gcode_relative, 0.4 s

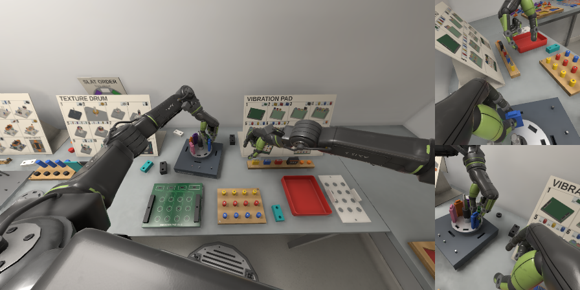R 479 -7 164, -17 38 -91, 91 42 0, 28, tips 15 17 124, 15 77 125, 6 43 74, -10 40 66, -21 39 59. L 538 167 116, -40 -8 -91, -27 96 3, 0, tips 15 -35 124, 17 -54 125, 6 -45 63, -11 -43 56, -22 -41 51. Base. Camera 100 20 607, 64 16 -75, 25 -97 0

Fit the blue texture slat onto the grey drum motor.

T1 G91 G1 X-0.3 Y0.2 Z0.2
T2 G91 G1 X-0.7 Y0.5 Z-1.7 A-0.4 B-0.6 C-0.5 S0.0
T2 M100 (thumb) 1.1 0.4 1.2
